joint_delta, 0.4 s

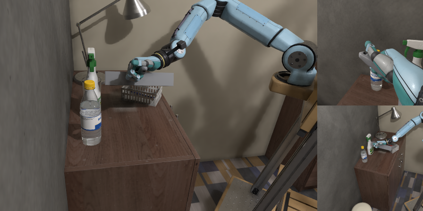R joints 6 66 67 108 -33 -19 7, 649 501 192, -28 74 -62, 64 62 46, 0, tips 64 96 78, 21 45 80, 5 41 75, -11 38 69, -29 45 52. Torso joints 602. Camera 223 1135 532, 42 -78 -47, -86 -51 9

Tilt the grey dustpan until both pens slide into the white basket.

R519512525498492517512500t500499502i500500497m500500497r500501497l500500500
